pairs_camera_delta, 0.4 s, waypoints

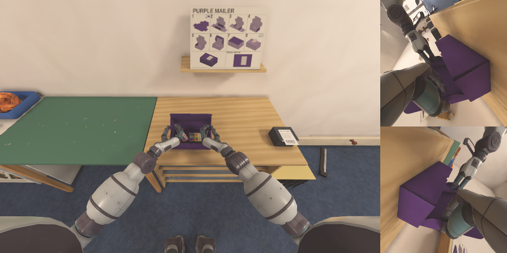R 117 11 778, 5 -76 65, -100 -6 1, 0, tips 21 49 152, 28 65 155, 6 68 150. L -105 9 777, -4 -76 65, -100 5 0, 24, tips 21 -36 153, 30 -80 154, 6 -80 154. Base. Head 0 50. Camera 1543, 0 -64 -77

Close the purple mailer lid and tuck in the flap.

R: position x=+0 y=+0 z=+0 rotation rx=+0.1 ry=+0.2 rz=+0.0 thumb thumb_x=+5 thumb_y=+28 thumb_z=-13 index index_x=+1 index_y=-23 index_z=-11 middle middle_x=+1 middle_y=+0 middle_z=+0 | L: position x=+1 y=+35 z=-31 rotation rx=-0.6 ry=+0.1 rz=-0.7 grip=+3 thumb thumb_x=+0 thumb_y=+3 thumb_z=+0 index index_x=+0 index_y=-2 index_z=+0 middle middle_x=+0 middle_y=-3 middle_z=+0 | base forward=+0 left=+0 turn_left=+0.0
